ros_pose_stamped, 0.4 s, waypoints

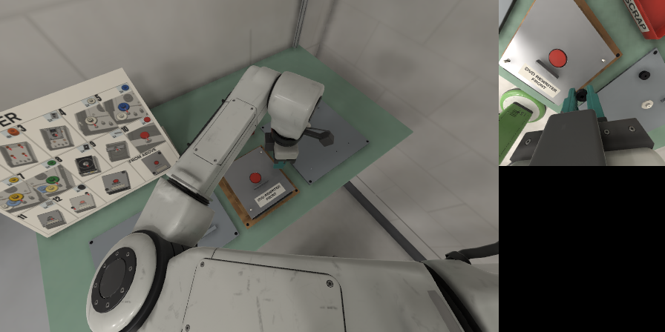R 643 -43 85, 0 -1 -100, 83 -56 1, 21. Base. Head -34 64. Camera 493 160 539, 36 -25 -90, -57 -82 0
pose: {position: {x: 0.6427, y: -0.0428, z: 0.0852}, orientation: {x: 0.883, y: 0.470, z: -0.001, w: 0.004}}
gripper: {position: 0.0208}
base: {forward: 0.0000, left: 0.0000, turn_left: 0.000}
head: {pan: -0.602, tilt: 1.119}

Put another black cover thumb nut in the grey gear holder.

pose: {position: {x: 0.6656, y: -0.0900, z: 0.0847}, orientation: {x: 0.965, y: 0.264, z: -0.002, w: 0.003}}
gripper: {position: 0.0173}
